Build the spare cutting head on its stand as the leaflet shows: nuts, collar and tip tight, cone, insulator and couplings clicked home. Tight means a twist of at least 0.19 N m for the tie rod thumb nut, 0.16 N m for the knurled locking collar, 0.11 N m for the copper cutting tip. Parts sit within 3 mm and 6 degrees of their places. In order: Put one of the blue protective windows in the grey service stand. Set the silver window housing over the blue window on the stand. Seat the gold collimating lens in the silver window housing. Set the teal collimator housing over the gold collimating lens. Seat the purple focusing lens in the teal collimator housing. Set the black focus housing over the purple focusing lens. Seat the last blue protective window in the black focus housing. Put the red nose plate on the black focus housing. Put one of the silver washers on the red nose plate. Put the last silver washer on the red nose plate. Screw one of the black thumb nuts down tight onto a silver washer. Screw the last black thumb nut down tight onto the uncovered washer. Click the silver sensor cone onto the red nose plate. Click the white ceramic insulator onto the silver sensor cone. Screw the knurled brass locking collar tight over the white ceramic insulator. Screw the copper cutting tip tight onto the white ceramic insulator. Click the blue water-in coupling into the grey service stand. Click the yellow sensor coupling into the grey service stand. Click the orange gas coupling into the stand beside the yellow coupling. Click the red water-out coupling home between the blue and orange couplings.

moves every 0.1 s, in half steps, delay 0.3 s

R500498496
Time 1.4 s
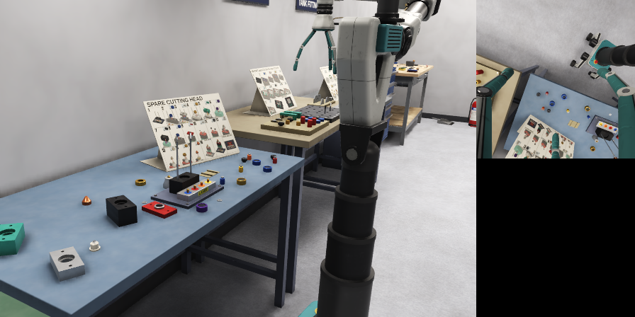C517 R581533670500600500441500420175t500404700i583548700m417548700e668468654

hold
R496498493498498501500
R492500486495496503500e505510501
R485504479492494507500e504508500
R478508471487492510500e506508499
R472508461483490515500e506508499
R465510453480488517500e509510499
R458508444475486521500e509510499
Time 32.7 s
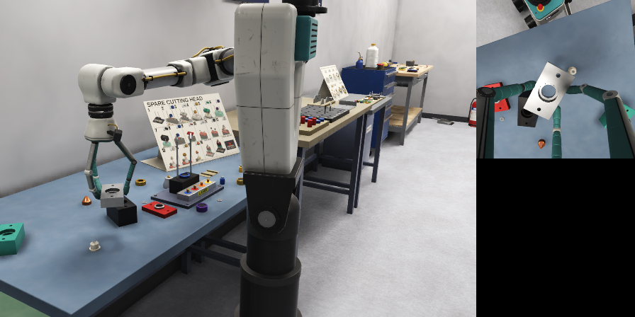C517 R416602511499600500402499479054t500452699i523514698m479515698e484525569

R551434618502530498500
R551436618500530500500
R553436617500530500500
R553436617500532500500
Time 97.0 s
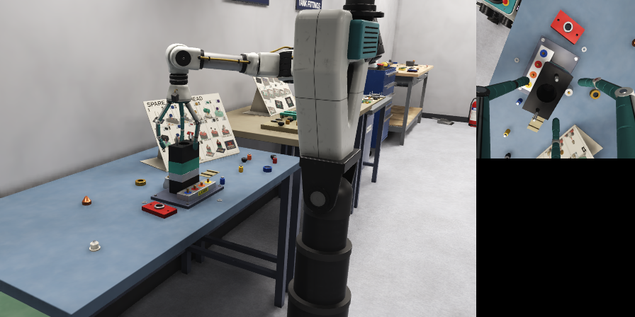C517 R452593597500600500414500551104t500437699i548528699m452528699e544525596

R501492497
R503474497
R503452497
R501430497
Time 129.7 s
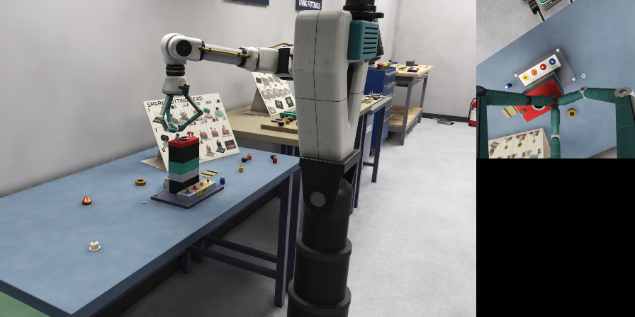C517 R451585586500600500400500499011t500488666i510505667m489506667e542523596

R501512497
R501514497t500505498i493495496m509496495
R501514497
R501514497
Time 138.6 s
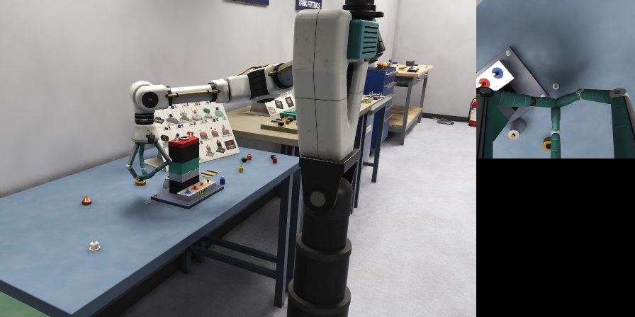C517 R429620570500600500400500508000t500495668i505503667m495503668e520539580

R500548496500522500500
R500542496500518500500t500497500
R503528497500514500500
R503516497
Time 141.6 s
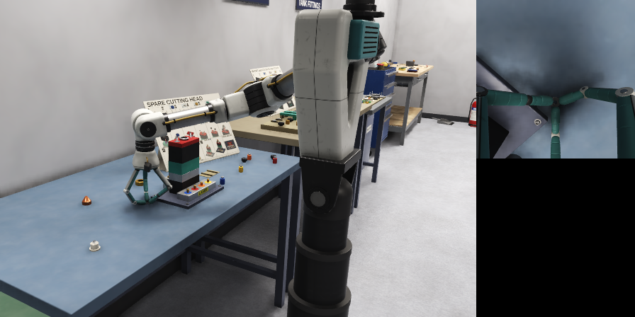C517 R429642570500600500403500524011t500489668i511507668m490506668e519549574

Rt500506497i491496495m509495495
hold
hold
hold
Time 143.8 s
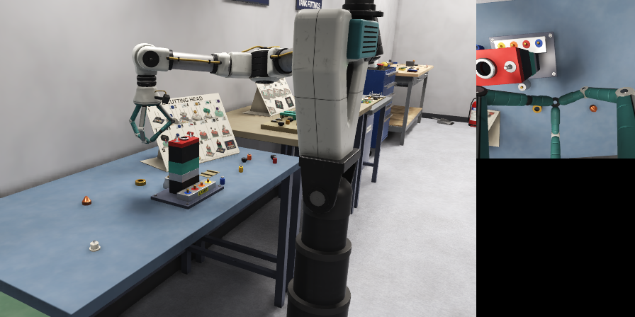C517 R431591581500600500412500453011t500489667i511506668m490506668e522525586

R597470562499450498500
R594482559499454498500
R586492552499458498500
R570504541499464498500
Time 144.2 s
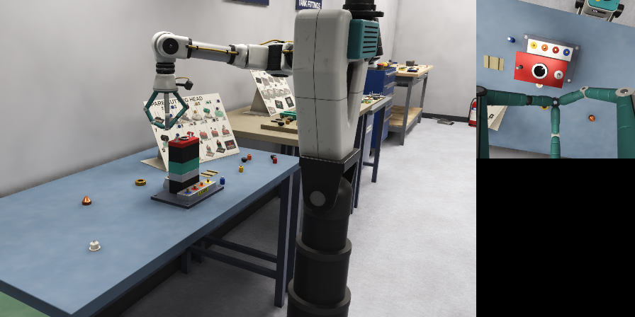C517 R444583592499600500428500430011t500489667i511506668m490505668e535520594

R555510531499472498500
R534510518
hold
R507500501502496499500
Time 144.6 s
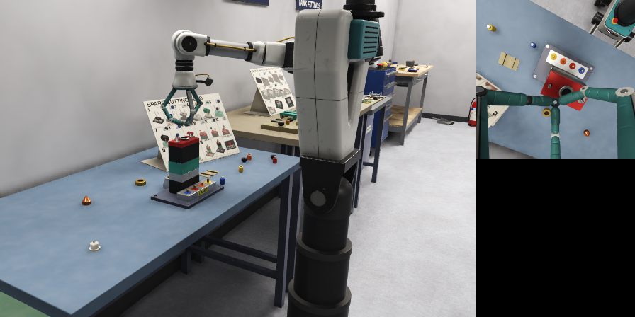C517 R458583601500600500446500416011t500489667i511506668m490505668e548518598

hold
hold
hold
R500500496
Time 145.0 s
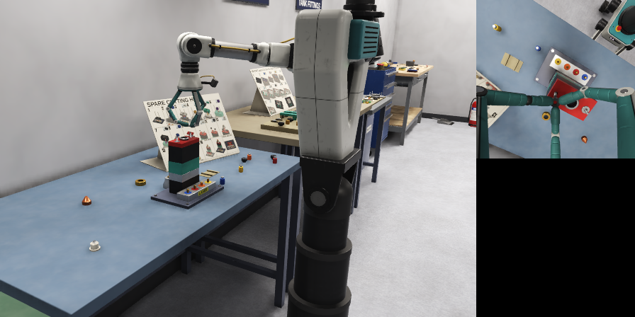C517 R461584603500600500451500413011t500489667i511506668m490505668e552518599

R500504496
R499508494
R498510496
R498512496
R501512497i491497496m510495494
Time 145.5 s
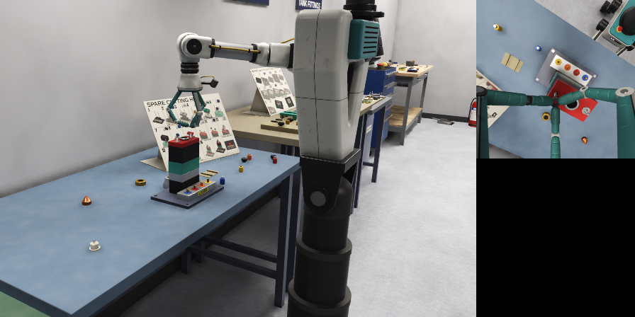C517 R461585603501600500451501413011t500489667i511506668m490505668e552518599

R501514497
R503514497
R501514497
R501512497
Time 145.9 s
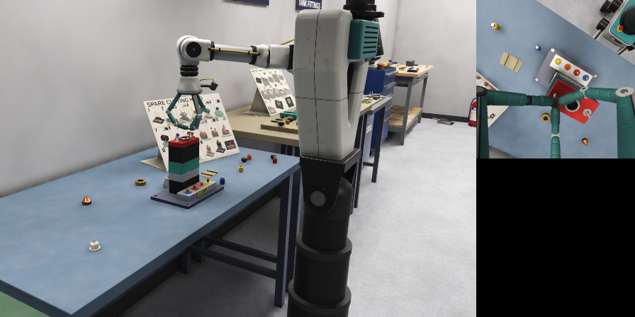C517 R461587602500600500451500413011t500489667i511507668m490505668e552519599

R501512497
R501512497
R501512497
R501512497
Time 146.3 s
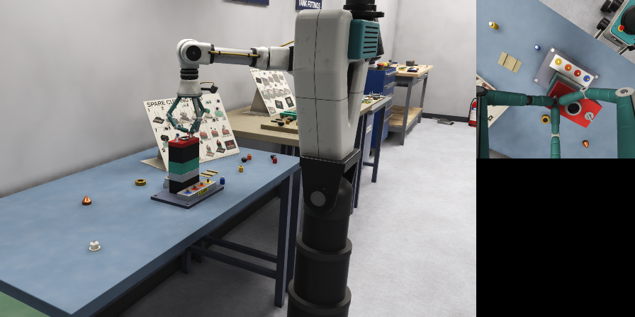C517 R461589603501600500451500413011t500489667i511507668m490505668e552520599

R501512497
R501514497
hold
hold
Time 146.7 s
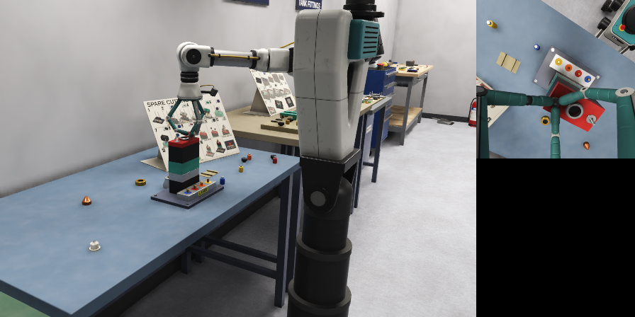C517 R461592603500600500451500413011t500489667i511507668m490505668e552521599

hold
hold
hold
Rt500503499i495497498m506498497
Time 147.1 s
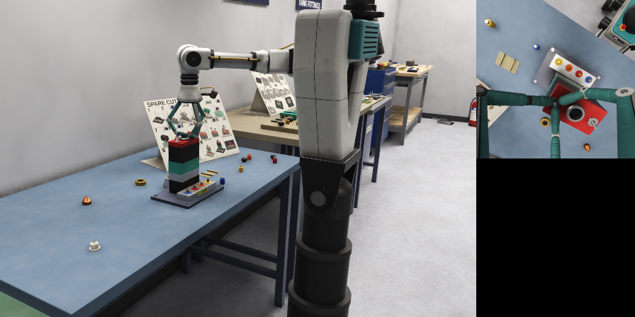C517 R461593603500600500451500413011t500489667i511507668m490505668e552522599

Rt500501500i499499500m501499500
Rt500499500i501500500m499500500
Rt500498500i502501500m499501500
Rt500497500m498501500
Rt500496500i503502500m497502500
Rt500495500i504503500m494504500
Ri505503500m494504500
Rt500498501m495504500
Rt500499501i503501500m497502500
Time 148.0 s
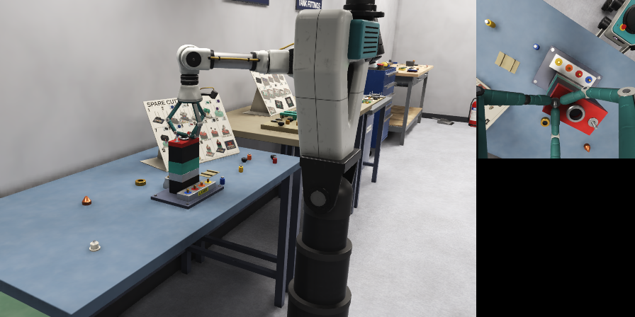C517 R461594603501600500451500413017t500485667i513508668m488507668e552522599

R500490496i501500500
R500476496i499499500
R500456496m502499500
R501438497
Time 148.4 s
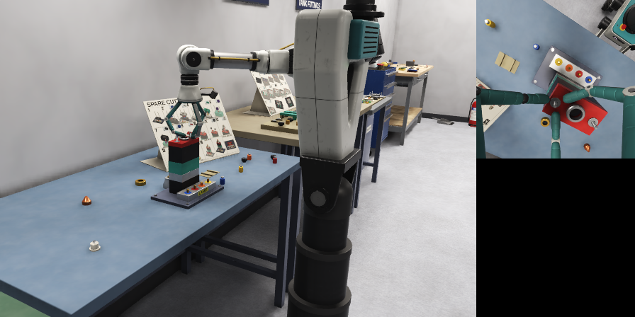C517 R461594603501600500451500413027t500482667i518511667m482511667e552522599

R501430497
R501430497m501499500
R501442497e502474504
R501462497
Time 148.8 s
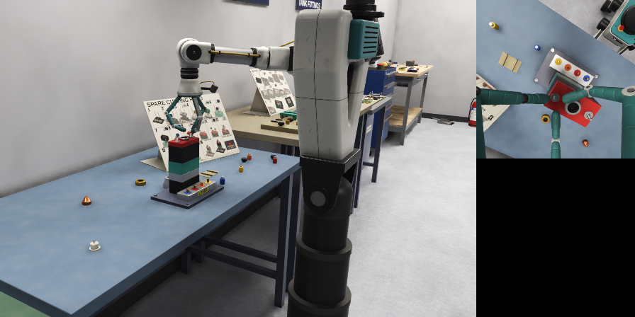C517 R461587602500600500451500413025t500482668i516510667m483510667e552520599

hold
R500492496
hold
hold
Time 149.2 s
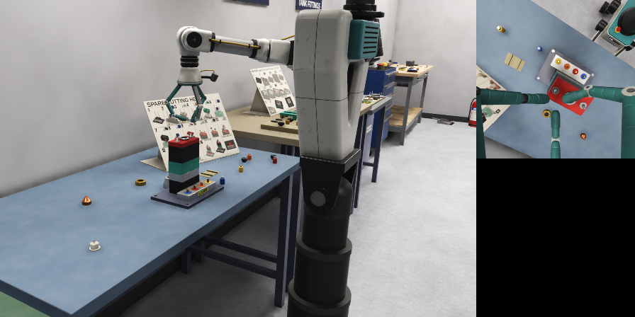C517 R461579603500600500451501413024t500482668i516510667m484509667e552516599

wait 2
Rt500498502i501500502m499501502
Rt500485515i512506515m488507515
Rt500458530i535520530m465520530
Rt500440528i554531529m446531529
Rt500443515i547527516m453527516
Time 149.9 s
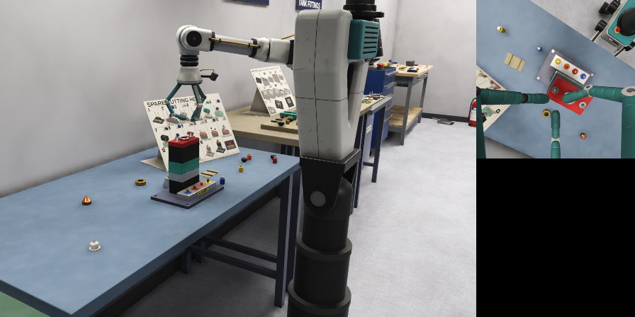C517 R461579602501600500451500413032t500477672i519511672m481511672e552516599

Ri529517503m471517503
Rt500485499i514508499m486508499
hold
hold
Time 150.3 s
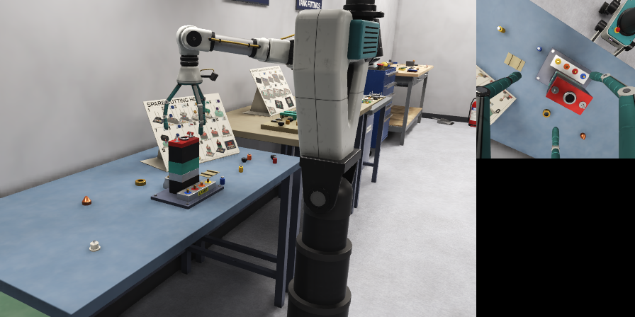C517 R461579602501600500451500413160t500412701i574542701m426543701e552516599

R501486497
R501474497
R501464497
R501462497
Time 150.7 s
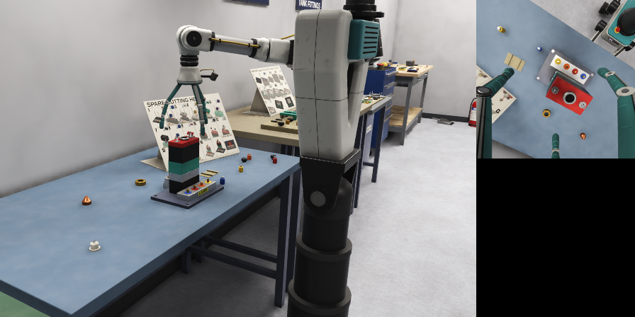C517 R461579602501600500451500413175t500404700i584548700m416548700e552516599

R501472497
hold
hold
hold
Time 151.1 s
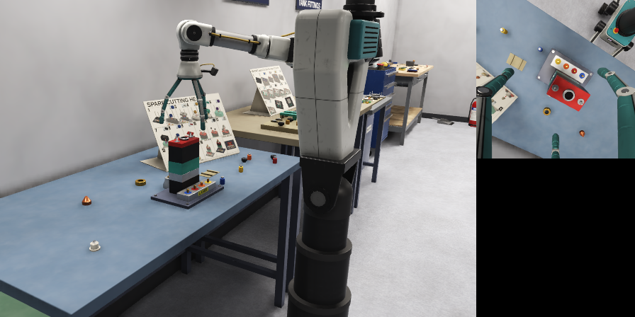C517 R461574603500600500451500413175t500404700i584548700m416548700e552514600

hold
B503498500
B512492500
B524485501
R500502504 B535477502
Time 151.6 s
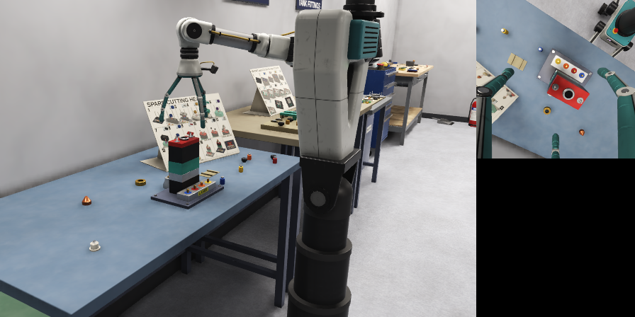C517 R461573603500600500451500413175t500404700i584548700m416548700e551514600

B543472502
B547469501
B548469501
B546471502
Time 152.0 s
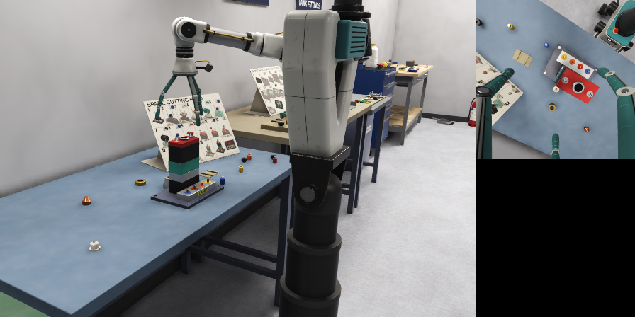C517 R455572611501600501451501413175t500404700i584548700m416548700e546514609

B540475502
B531481501
B519489501
hold
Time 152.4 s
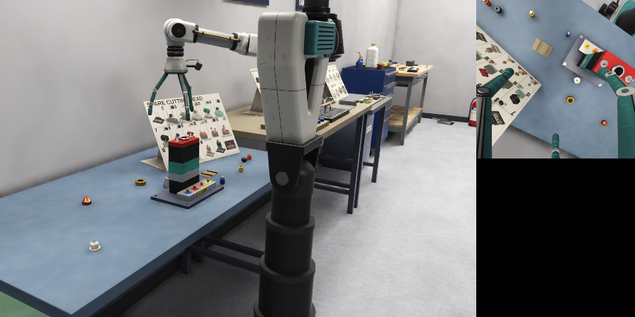C517 R444573634500600500452500412175t500404700i584548700m416548700e535514631

hold
hold
hold
hold
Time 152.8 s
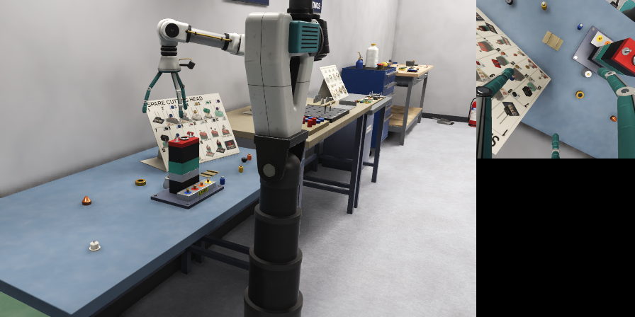C517 R438573643501600500452500412175t500404700i584548700m416548700e528514641

hold
hold
hold
hold
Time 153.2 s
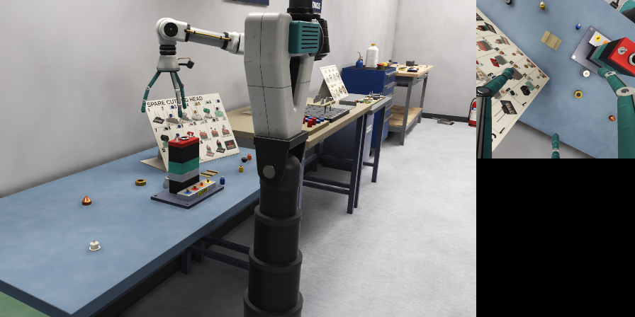C517 R437573641501600500452501412175t500404700i584548700m416548700e528514640

hold
R512504503500496500500t500504500i496498500m503498500
R525512513500492500500t500509500i491495500m508495500
R541522524500486500500t500512500i490495500m510494500
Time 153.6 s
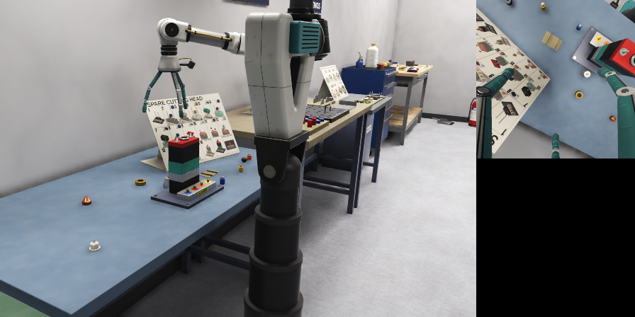C517 R438573642500600500452500412175t500404700i584548700m416548700e529514640

R552530530500482500500t500511500i491495500m509495500
R562536539500478500500t500511500i491495500m509495500
R571542544500476500500t500511500i491495500m509495500
R576546546500474500500t500511500i491495500m509495500
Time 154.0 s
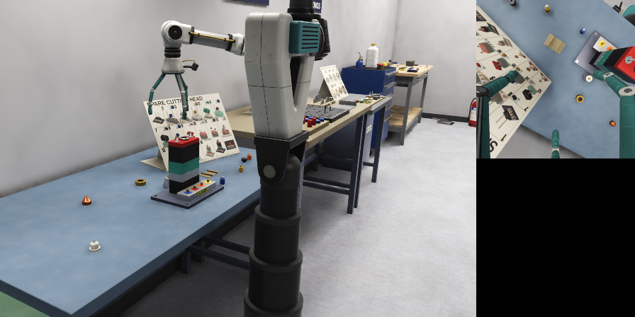C517 R442575645501600500456500410158t500415700i574543700m426543700e532514641

R579546547500474500500t500511500i491495500m509495500
R579546547500472500500t500511500i491495500m509495500
R579546549500472500500t500511500i491495500m509495500
R578548550501472502500t500511500i491495500m509495500
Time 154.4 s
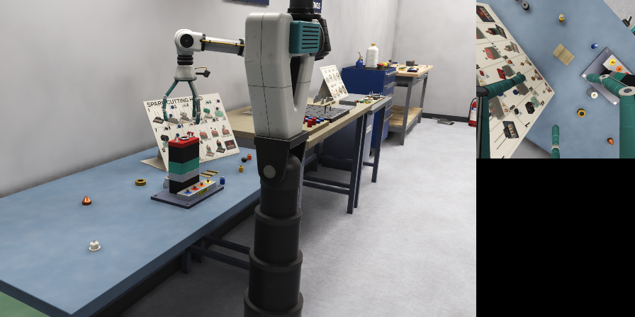C517 R453583652501600500469500405131t500429700i563536700m437536700e542516642

R579548549500474500500t500511500i491494500m510494500
R579548549502474499500t500511500i491494500m510494500
R579546549502474499500t500512500i490494500m510494500
R577548548502472499500t500512500i490495500m510494500
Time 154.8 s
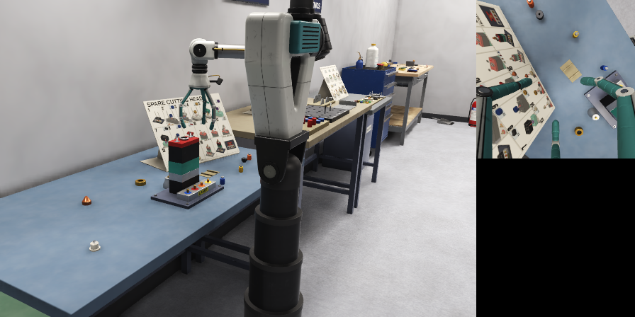C517 R466591661500600500484500401104t500444700i551530700m448530700e554516642

R577546548501472502500t500512500i490494500m510494500
R577548548500472500500t500512500i489494500m510494500
R579548549500474500500t500513500i489494500m511494500
R579548547500474500500t500506500i489494500m511494500
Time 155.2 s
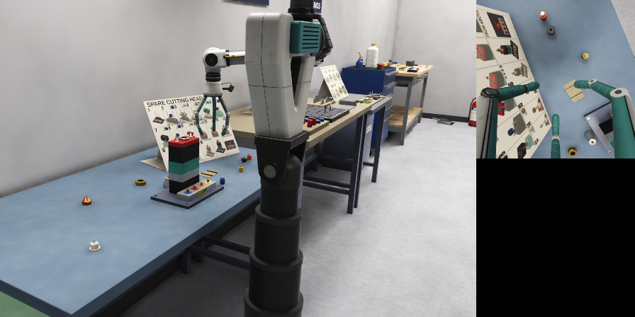C517 R478599669501600500499500400075t500459700i539523700m461522700e564515641

R577550548500474500500t500505500i495497500m505497500
R576550546501472502500i495497500m505497500
R573552545503472501500t500507498i494496498m506497498
R568550543503474501500t500500499i498499500m502499500
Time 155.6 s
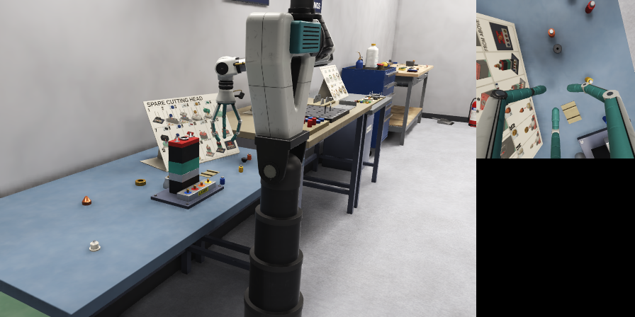C517 R491607677500600500514500401046t500472700i526515700m474515700e572515639

R560550538502478499500t500499500
R550546531500480500500
R542542523500484500500
R533536516500486500500
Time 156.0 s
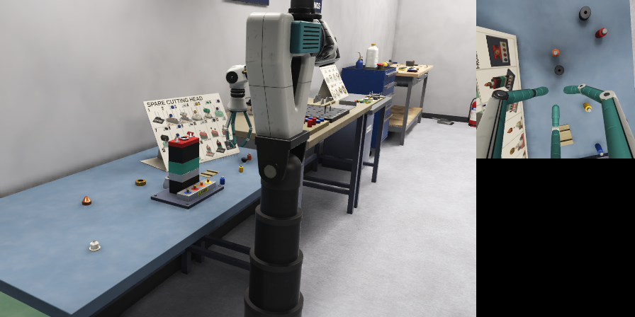C517 R502616685500600500529500404037t500476699i522513699m478513699e576514638

R524528511502490499500
R513518505
R507508501502496499500
hold
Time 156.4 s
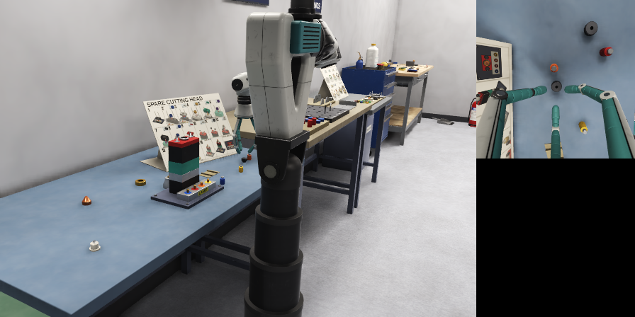C517 R509623689500600500538500407040t500474699i523513700m477513700e577515637

hold
hold
R501514497
R501530497e484510503
